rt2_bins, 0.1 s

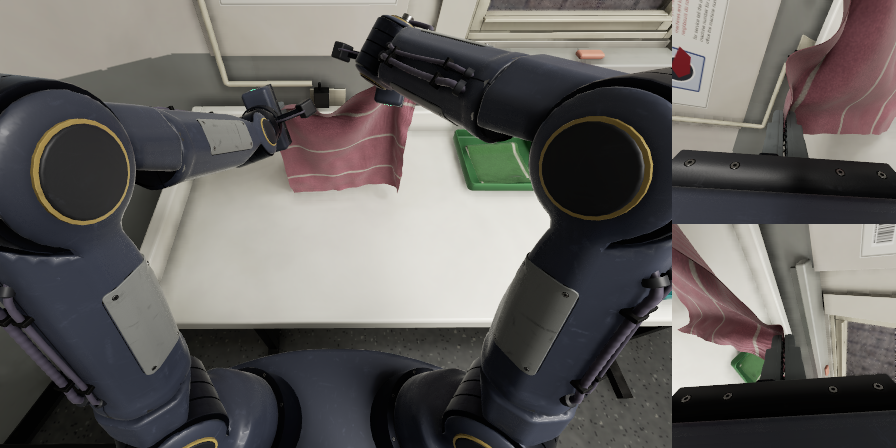R 630 -125 389, 75 -26 -61, 58 -17 79, 2. L 616 120 327, 91 -7 -42, -42 -28 -86, 2. Base. Head 0 56. Camera 44 0 747, 56 0 -83, 0 -100 0

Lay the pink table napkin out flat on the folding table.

0 132 125 126 121 123 132 255 134 129 135 138 129 123 255 128 128 128 128 128
